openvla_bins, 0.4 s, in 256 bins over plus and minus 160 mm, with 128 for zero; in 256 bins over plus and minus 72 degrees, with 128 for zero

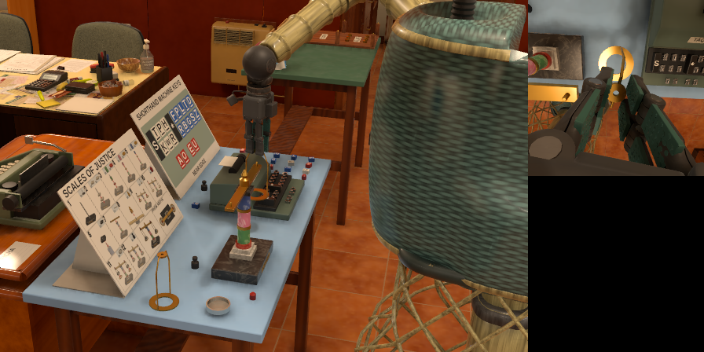R -17 -81 1906, -2 91 42, 46 -36 81, 18. Base. Camera 997, 3 -91 -42

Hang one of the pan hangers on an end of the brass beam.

131 136 98 128 109 118 23 128 128 128
